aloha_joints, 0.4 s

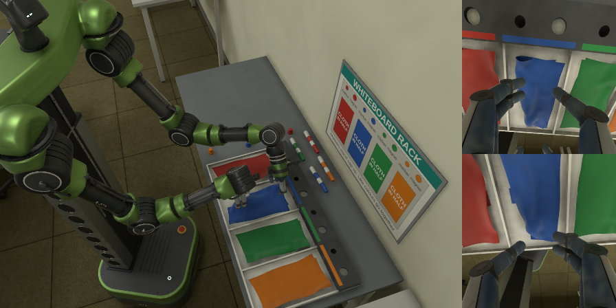R joints -21 18 94 43 -109 101, 505 10 106, 0 1 -100, 43 -90 -1, 42, tips 0 -30 145, 12 29 147, -12 29 146. L joints -8 26 81 33 -83 126, 650 81 106, 0 1 -100, 43 -90 -1, 42, tips 0 30 145, 12 -29 147, -12 -29 146. Torso joints 609. Base. Camera 643 -651 1227, -14 61 -78, 99 15 -6
[-0.133, 0.459, 1.415, 0.569, -1.457, 2.207, 0.33, 0.000, 0.030, 0.145, 0.012, -0.029, 0.147, -0.012, -0.029, 0.146, -0.363, 0.309, 1.644, 0.749, -1.910, 1.763, 0.33, 0.000, -0.030, 0.145, 0.012, 0.029, 0.147, -0.012, 0.029, 0.146, 0.609, 0.000, 0.000, 0.000]

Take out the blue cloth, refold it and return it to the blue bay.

[-0.136, 0.464, 1.405, 0.567, -1.453, 2.207, 0.34, 0.000, 0.030, 0.145, 0.012, -0.029, 0.147, -0.012, -0.029, 0.146, -0.359, 0.311, 1.638, 0.751, -1.911, 1.758, 0.34, 0.000, -0.030, 0.145, 0.012, 0.029, 0.147, -0.012, 0.030, 0.146, 0.609, 0.000, 0.000, 0.000]
